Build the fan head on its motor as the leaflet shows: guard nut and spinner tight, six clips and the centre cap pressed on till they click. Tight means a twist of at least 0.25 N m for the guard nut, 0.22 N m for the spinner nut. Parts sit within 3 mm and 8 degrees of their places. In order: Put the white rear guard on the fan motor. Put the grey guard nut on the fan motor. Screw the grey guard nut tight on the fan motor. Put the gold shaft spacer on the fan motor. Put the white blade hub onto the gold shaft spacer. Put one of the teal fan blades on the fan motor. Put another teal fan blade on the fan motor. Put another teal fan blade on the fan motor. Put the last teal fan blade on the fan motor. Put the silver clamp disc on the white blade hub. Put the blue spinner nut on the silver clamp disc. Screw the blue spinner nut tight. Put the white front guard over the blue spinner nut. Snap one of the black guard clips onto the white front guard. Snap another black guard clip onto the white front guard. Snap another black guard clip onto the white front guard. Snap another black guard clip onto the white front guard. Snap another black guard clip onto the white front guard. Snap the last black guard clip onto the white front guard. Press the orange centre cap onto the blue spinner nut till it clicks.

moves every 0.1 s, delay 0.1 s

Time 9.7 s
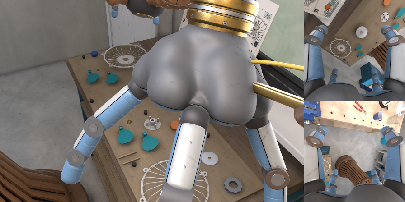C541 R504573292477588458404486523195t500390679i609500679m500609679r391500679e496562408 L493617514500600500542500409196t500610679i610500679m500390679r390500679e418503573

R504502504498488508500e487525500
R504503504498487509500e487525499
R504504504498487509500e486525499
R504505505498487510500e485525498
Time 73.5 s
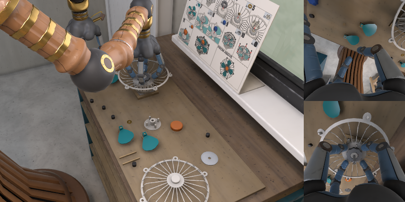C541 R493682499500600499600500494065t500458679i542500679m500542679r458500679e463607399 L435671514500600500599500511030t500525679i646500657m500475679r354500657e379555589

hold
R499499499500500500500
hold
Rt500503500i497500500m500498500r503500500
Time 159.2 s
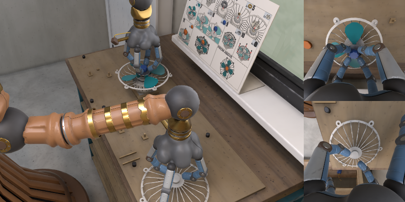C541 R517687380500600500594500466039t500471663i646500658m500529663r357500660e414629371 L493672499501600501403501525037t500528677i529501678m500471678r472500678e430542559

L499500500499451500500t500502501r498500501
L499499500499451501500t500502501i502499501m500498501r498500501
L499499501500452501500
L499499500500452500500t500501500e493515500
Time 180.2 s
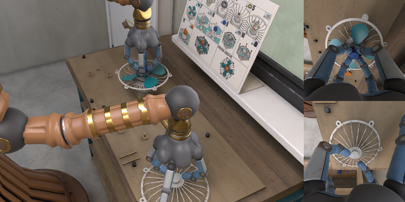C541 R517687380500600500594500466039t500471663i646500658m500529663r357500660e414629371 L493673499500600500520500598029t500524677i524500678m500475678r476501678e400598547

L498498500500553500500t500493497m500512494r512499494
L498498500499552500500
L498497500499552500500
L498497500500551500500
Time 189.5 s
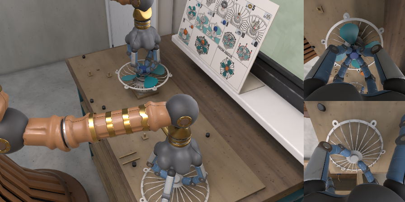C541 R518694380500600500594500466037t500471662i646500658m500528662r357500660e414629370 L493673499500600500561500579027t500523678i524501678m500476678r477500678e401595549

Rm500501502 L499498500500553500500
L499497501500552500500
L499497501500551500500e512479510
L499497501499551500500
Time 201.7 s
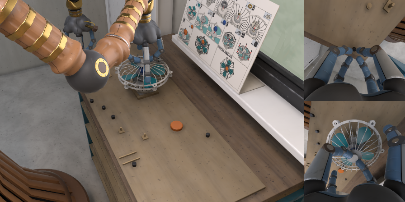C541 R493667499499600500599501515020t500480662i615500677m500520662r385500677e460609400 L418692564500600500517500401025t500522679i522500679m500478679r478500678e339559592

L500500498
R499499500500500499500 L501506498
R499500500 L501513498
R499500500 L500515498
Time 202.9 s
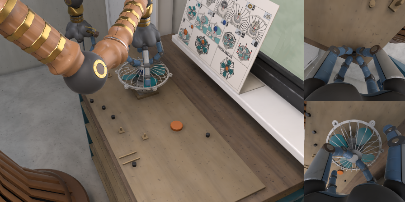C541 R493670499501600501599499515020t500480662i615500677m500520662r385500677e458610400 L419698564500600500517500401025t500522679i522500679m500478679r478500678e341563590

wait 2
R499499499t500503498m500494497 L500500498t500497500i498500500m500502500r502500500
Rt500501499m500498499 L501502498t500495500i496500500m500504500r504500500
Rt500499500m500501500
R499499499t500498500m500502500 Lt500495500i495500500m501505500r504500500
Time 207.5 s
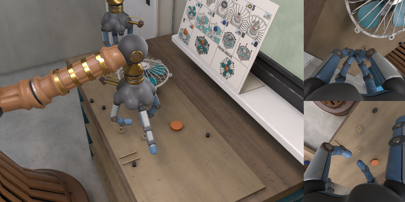C541 R487679423500600502592499539028t500476663i640500663m500524663r354500658e389629395 L468673533500600500535500406010t500513679i514500680m498484680r484500679e384566582

R496533453498496500500i505500496e486497510 L533492479500496499500
R496527464499497500500 L522501486
R497519475i505500496 L510508492
R498510487i504500496 L503507496
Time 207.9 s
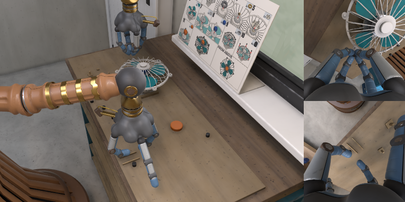C541 R486692404499600501590500545028t500476663i642500661m500524663r354500657e382628399 L482670525500600500539500408010t500513679i514500680m498484680r484500679e397566576

Ri503500497 L500502500500499500500
R499500499i503500497 Li493502496m501505497r506500497
Ri504500496
L499499499
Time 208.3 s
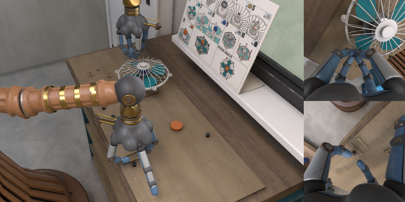C541 R486694401500600500589500545028t500476663i643500661m500524663r354500657e382628399 L483672524499600500540500408010t500513679i514500680m498484680r484500679e398568575

hold
Ri505500496
R500500500
Ri503500497
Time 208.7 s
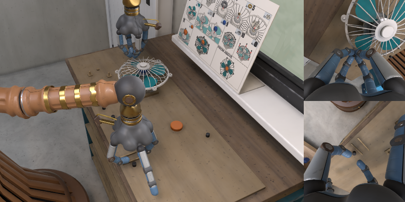C541 R486695400500600500589500545028t500476663i643500660m500524663r354500657e382628399 L483672524500600500540500408010t500513679i514500679m499484679r485500679e398568575

hold
hold
R500509498 L499501498
R500518497500499499500 L498502498
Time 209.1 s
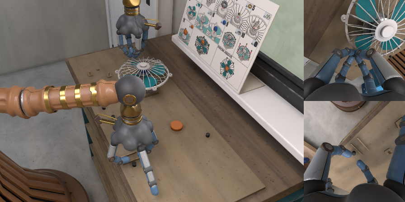C541 R486695401500600500589500545028t500476663i646500657m500524663r354500657e382628399 L483672524500600500540500408010t500513679i514500679m499484679r485500679e398568575

R500518498 L498504498
R499513499500500500500 L499505499
R499507499 L499506499
L499505499
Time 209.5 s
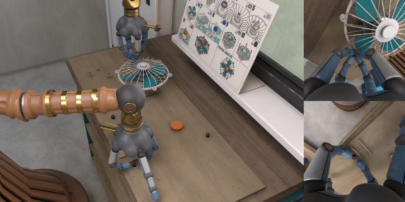C541 R486701400500600500589500546028t500476663i646500657m500524663r354500657e382628398 L482673524500600500540500408010t500513679i514500679m499484679r485500679e398568574

L499503499
hold
hold
Li495499498m501505498
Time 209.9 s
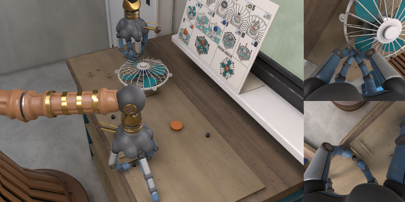C541 R486703400500600500589500545028t500476663i646500657m500524663r354500657e382628398 L482675524500600500540500408008t500512679i513501679m499485679r486500679e398569574

Rt500503500m500497500 Lt500497498i496499498m501504498r504500498
R501500499t500505500m500495500 Lt500501500i500499500m500501500r501500500
R501501499t500505500m500495500 L500498499t500502500i501500500m500499500r499500500
Rt500505500m500494500 Lt500502500i502500500m500498500r498500500
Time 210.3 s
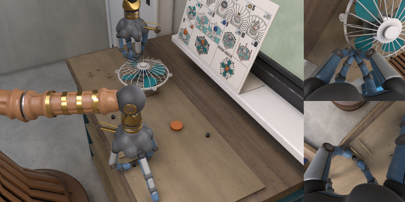C541 R486703400500600500589500545024t500479663i646500657m500522663r354500657e382628398 L482675524500600500540500408008t500512679i513501679m499485679r486500679e398569574

R500500500t500505500m500494500 L499498499t500502500i502500500m500497500r497500500
Rt500505500m500494500 L499495499t500503500i503500500m500497500r497500500
Rt500505500m500494500 L499491499t500504500i504500500m500496500r496500500
Rt500501500m500498499 L499493499t500504500m500498500r498500500
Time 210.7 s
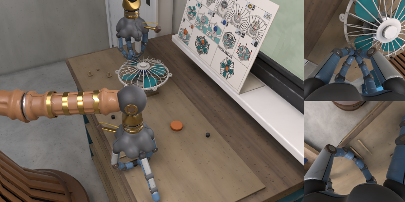C541 R487703400500600500589500545012t500485663i646500657m500516663r354500657e382628398 L482674524500600500540500408013t500515679i515501679m499482679r483500679e398569574

R498500499t500502497i496500504m500496496r504500503 Lm501500500
R498497499i493500506m500495496r507500506
R499492498t500504497i493500506m500494496r508500506
R500493498i493500506m500495498r508500506
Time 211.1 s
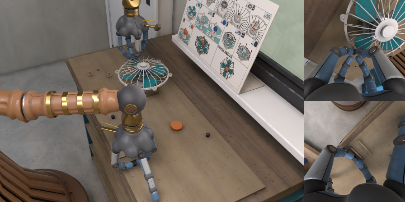C541 R486702400500600500589500545010t500485662i644500660m500515663r357500660e382628398 L482673524500600500540500408018t500519679i518501679m500481679r481500679e398568574

Ri492500506r508500506
Rr507500505
Ri497500502r507500505
R500500498i497500502m501493496r507500504 Lt500497500i496499500m500502500r503500500
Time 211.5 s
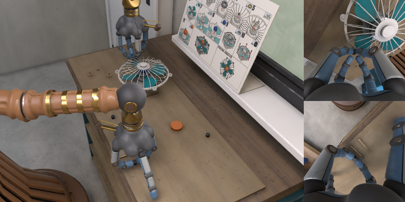C541 R486701400500600500589500545009t500486663i634500667m500515664r366500667e382628398 L482673524500600500540500408018t500519679i518501679m500481679r481500679e398568574

R504498492t500505497i495500503m501491494r508500505 Lt500495500i494499500m500505500r505500500
R509497485i493500505r508500505 L500500499t500495500r505500500
R511500482i492500505m500491494r508500504 Lt500495500i493500499m500505500r506500500
R511504483t500506496i493500504r507500503 Lt500495500i494500499m500505500r506500500
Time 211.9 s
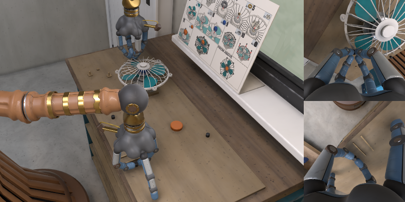C541 R488700397500600500589500545009t500486663i630500670m500514663r375500673e384629396 L482673524500600500540500408011t500515679i514500680m500485679r485500679e398568574

R507506490i497500502r505500502 L499500499t500495500i494500500m500505500r506500500
R503507496i497500502r504501502 L499502499t500494499i494500499m500506499r507500499
R500508498 L499503499t500494499i497500499m500507499
R500507499i497500502 L500504498t500495497i493500496m500506497r507500496
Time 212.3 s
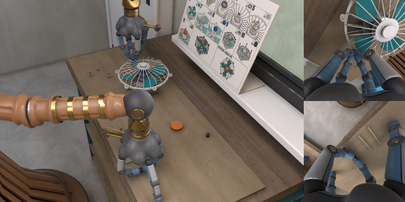C541 R492701393500600499589500545008t500486663i628500672m500514663r383499676e387629394 L482673524500600500540500408005t500512680i511500681m500487680r488500681e398568574

Lt500493495i489500493m500510494r511500493
hold
Ri498501501
hold
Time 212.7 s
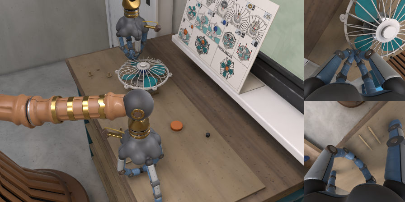C541 R492701393501600498589500545008t500486663i629499671m500514663r383498676e387629394 L482674524500600500540500408003t500511679i511500680m500488680r489500680e398568574

Rt500504497i498501501m500493495r501501501 L499500498t500495497i492500496m500507496r508500496
Rt500501499i499500501m500498498 L498494498t500498499i497500499m500502499r503500499
R498506499t500499500i499500501m500501500r500501500 L495487496t500501500i501500500m500499500r499500500
Rt500499500i499500501m500501500r500501500 L486487485t500504499i505500499m500496499r495500499
Rt500498500m500502500r499500500 L477491472t500510500i509500499m500492499r491500499
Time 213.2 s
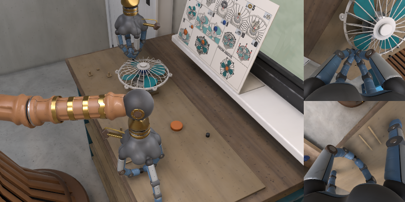C541 R492701392501600498589500545010t500485663i629499671m500515663r384498676e387629394 L481671523500600500540500408006t500512680i512500680m500487680r488500680e398567575

Rt500497500i501500500m500503500 L472495456t500510500i510501499m500492499r490500499e496510496
Rt500494500i499500500m500506500r495500498 L471497444t500507500r493500500
R499501499t500493500i511501492m500508500r486501492 L470501439500499500500
R499494499r483502490 L471505440
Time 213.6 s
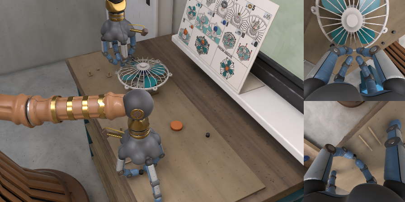C541 R492701393501600498589500545018t500481663i628499672m500519663r382498676e387629394 L468669503500600500540500408023t500522679i521500679m500479679r479500679e396570574

R499485499i522501482m500504500r474502483e502500502 L474513440e512525476
R498477499i510500492r482501487 L476523442500499501500e513530470
R498476500i505500495 L479534451e510530469
R499479500i501500499 L483540464e504527472
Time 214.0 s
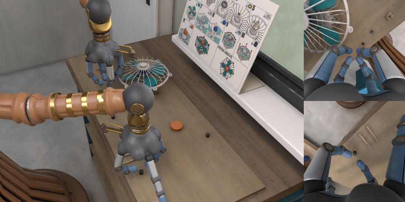C541 R491694392500600500589500545028t500477663i645500658m500524663r357500660e387629395 L457677478500600500542500409024t500522679i522500679m500479679r478500679e401581564

R500487499r497500497 L490536479
Rr497500497 L496527492
Rr497500497 L499514499
L499504501
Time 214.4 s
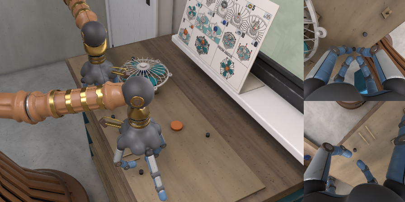C541 R492689392500600500589500545028t500477663i646500657m500524663r360500663e388629394 L453691470499600500542501409024t500522679i522500679m500478679r478500679e402590555

Rr497500497
R498499500r497500497
hold
Rr495500496
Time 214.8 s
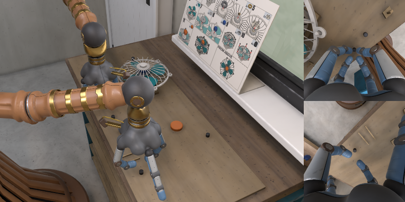C541 R491689392500600500589500545028t500477663i646500657m500524663r363500665e388629394 L453691470500600500542500409024t500522679i522500679m500478679r478500679e401590555

hold
R499500500 L499500500
Rr495500496
Rr495500496
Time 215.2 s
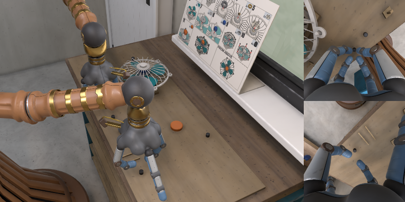C541 R491689392500600500589500545028t500477663i646500657m500524663r359500662e388629394 L453692470500600500542500409024t500522679i522500679m500478679r478500679e401590555

R499499500
hold
Rt500496503i498500502m500503503r500500499
Rt500478513i490500508m500522513r508500506
Rt500452520i477500516m500551520r519500513
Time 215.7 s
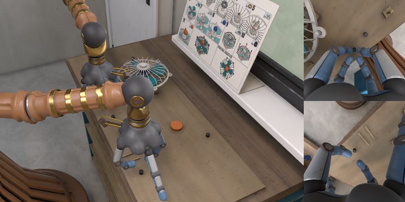C541 R491689393500600500589500545031t500475665i646500658m500525665r358500661e388629394 L453692470500600500542500409024t500522679i522500679m500478679r478500679e401590555

Rt500432515i470500518m500571514r526500515
Rt500437503i473500514m500565503
Rt500459496m500542496
Rr506500501
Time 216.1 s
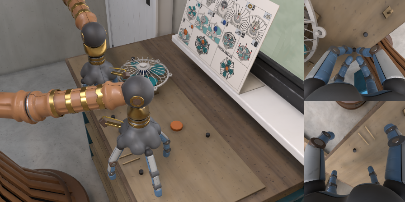C541 R491689393500600500589500545177t500401682i615500677m500598682r386500678e388629394 L453692470500600500542500409024t500522679i522500679m500478679r478500679e401590555

Rt500494498
hold
L500504500
L500511500
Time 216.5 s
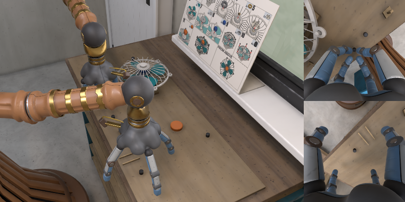C541 R491689393500600500589500545195t500390679i610500679m500610679r390500679e388629394 L453692470500600500542500409024t500522679i522500679m500478679r478500679e401590555

L500514500
L500514499500499499500
L499510499
hold
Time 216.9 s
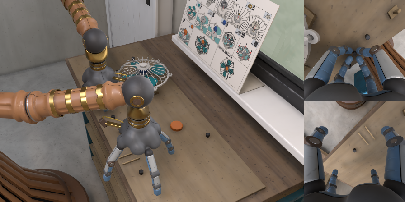C541 R491689393500600500589500545195t500390679i610500679m500610679r390500679e388629394 L454698470500600500543500410024t500522679i522500679m500478679r478500679e401592553

L499500500
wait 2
R499500500t500506500i494500500m500494499r506500500 L499501500t500495500i495500500m500505500r506500500
R499501500500501500500t500512500i488500500m500489499r511500500 L499502500
R499502500t500512500i489500500m500489499r511500500 Lt500495500i494500500m500506500
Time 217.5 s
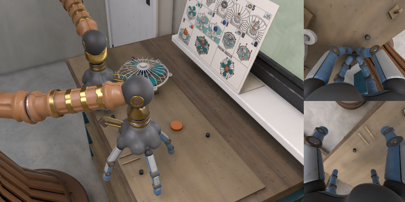C541 R491689393500600500589500545195t500392679i609500679m500608680r391500679e388629394 L454698470500600500543500410023t500521679i522500679m500479679r479500679e401592553

Rt500509500i489500500m500489500r511500500 Lt500495500i494500500m500506500r507501499
R500501500500501500500t500505500i489500500m500488500r511500500 Lt500495500i494500500m500506500r507501499
R500502500t500505500i489500500m500488500r511500500 Lt500495500i494500500m500506500r507501499
R500502499t500505500i489500500m500489500r511500500 Lt500500499i499500499m500501499r508501499
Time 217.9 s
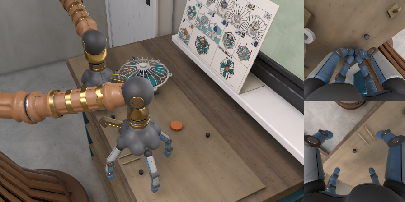C541 R491690393500600500590500544169t500405679i594500679m500593679r406500679e388629394 L453698470500600500543500409011t500515680i516500680m500485680r482499680e401592553

R500501499500501500500t500507500i489500500m500488500r511500500 Lr510501498
R500501500t500507500i489500500m500488500r511500500 Lr510500498
R500502500t500508500i489500500m500488500r511500500 Lt500495498i492500497m500508497r507501496
R499502500500501499500t500509500i489500500m500488500r511500500 L502501502501500499500t500494498i491500496m500509496r508501494
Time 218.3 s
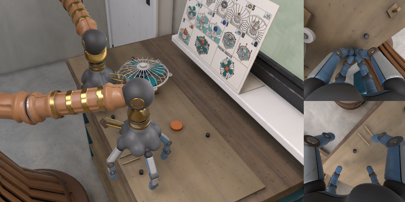C541 R491691392499600500590501543146t500413679i580500679m500579679r419500679e388629394 L453698470499600499542500409012t500516679i516500680m500484680r485499682e401592553

R499501500t500509500i489500500m500488500r511500500 L503497502
Rt500509500i488500500m500488500r512500500 L501491500i492500496
R499499499t500509500i488500500m500488500r512500500 L499489500r507500496e499498503
Rt500509500i488500500m500488500r512500500 L498493499m501507497e498500501
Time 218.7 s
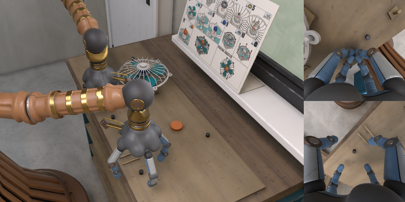C541 R492692393500600500591500542122t500424679i568500679m500565679r432500679e387629395 L454696471500600500542500409009t500515679i515500680m500486680r486500680e402591553

Rt500511500i488500500m500488500r512500500 L498497499
Rt500512500i487500500m500488500r513500500
Rt500512500i487500500m500488500r513500500
Rt500513500i487500500m500488500r513500500
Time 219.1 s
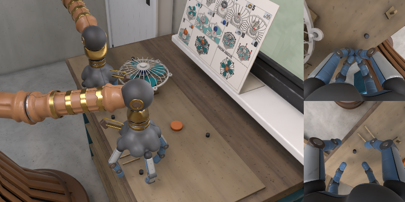C541 R491692392500600500591500542095t500436679i553500679m500551679r447500679e387629395 L454695470500600500542500409009t500515679i515500680m500486680r485500680e401591554

Rt500513500i487500500m500487500r513500500
Rt500513500i487500500m500487500r513500500
Rt500513500i487500500m500487500r513500500
Rt500513499i486500499m500487499r514500499
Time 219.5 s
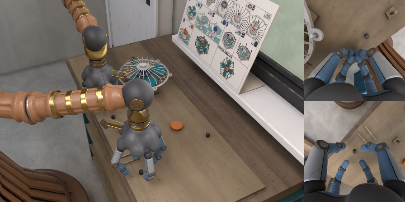C541 R492692393500600500591500542065t500453679i538500679m500537679r462500680e387629395 L454695470500600500542500409009t500515679i515500680m500486680r485500680e401591554

Rt500513499i488500499m500494499r512500499
Rt500513499i493500499m500494499r507500499 L500497501500501500500
Rt500511500i496500500m500496500r504500500 L501488506500503500500
Rt500500499i498500499m500498499r502500499 L503478512500507500500
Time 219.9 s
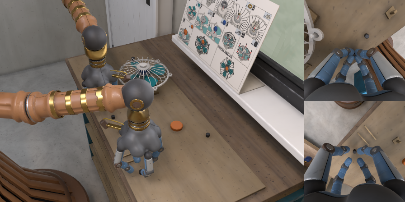C541 R492692392500600500591500542038t500469678i524500679m500526679r476500679e387629395 L454694471500600500542500409009t500515679i515500680m500486680r485500680e401591554

Rt500500499i494500498m500494498r506500498 L506471519500511500500
Rt500503500i499500500m500499500r501500500 L508468525500514500500e505472522
Rt500503501 L510470529500515501500
Rt500503501 L511474532500516501500
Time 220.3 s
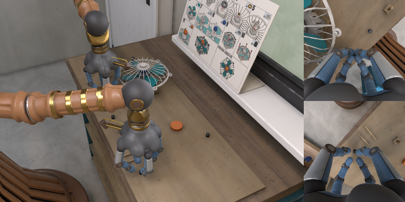C541 R492692392500600500591500542029t500472678i520500678m500521677r480500678e387629395 L457683479501600500527500404009t500515679i515500680m500486680r485500680e403581562

Rt500499500i501500500r500499500 L512477534500517500500
Rt500502499i496500498m500496498r504500498 L513480534500517500500
Rt500503500i501500500m501500500r499500500 L512485533500515501500t501495498m501508496r506500497
Rt500502499i497500499m500497499r503500499 L511492529500512501500e498482511
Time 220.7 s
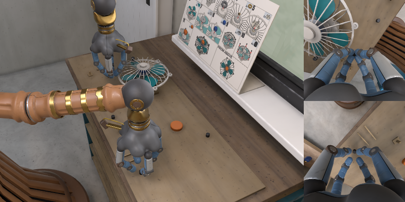C541 R492692393500600500591500542028t500475678i521500678m500522678r479500678e387629395 L462672493501600500502500400009t500515679i515500680m500486680r485500680e404566572

Rt500501499i498500499r502500499 L507501519500508500500e497494505
Rt500501499i497500499m500497499r503500499 L503505509500504500500
L500504502
Lm500507497r507500497
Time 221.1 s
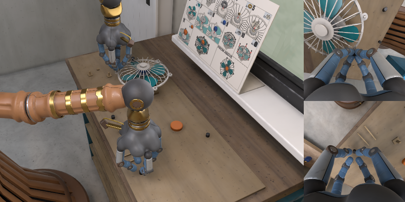C541 R492692393500600500591500542022t500477677i519500677m500519677r481500677e387629395 L466672502500600500489500401007t500514679i514500679m500487680r486500680e403562575

L499500499r506500497
Li495500498
L499500499501502500500
L499499498500507500500
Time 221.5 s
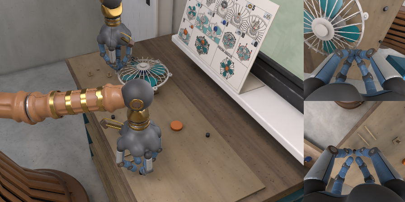C541 R492692393500600500591500542021t500478677i518500677m500518677r482500677e387629395 L466672503500600500489500401003t500512679i511500678m501489679r489500679e403562575

L499497498500513500500
L498497498500521500500t500497500i497500500m500503500r503500500
L499498497500527500500t500495500i495500500m500505500r505500500
L499499498500527500500
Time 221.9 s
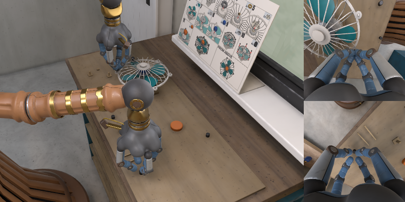C541 R492692393500600500591500542021t500478677i518500677m500518677r482500677e387629395 L466672502500600500469500405004t500513679i511500679m500489680r488500679e405558575

L499500499500522500500t500497498i496500498m500505497r504500498
L499500499500512500500t500493496i491500495m500511494r509500495
hold
Lm500510495
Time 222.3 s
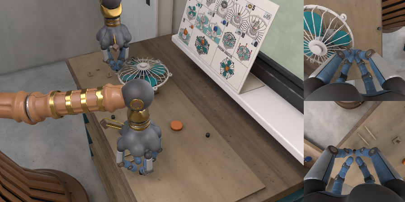C541 R492692393500600500591500542021t500478677i518500677m500518677r482500677e387629395 L466672502500600500441500420004t500512680i511500680m500489681r489500680e409553574

Lt500493497
Lt500494497r508500496
L499498499t500499498i497500497m500503497r502500497e498503500
L499497499500498500500t500507499i506500498m500494498r494500498
L499497500500492500500t500511499i510500498m500488499r490500498
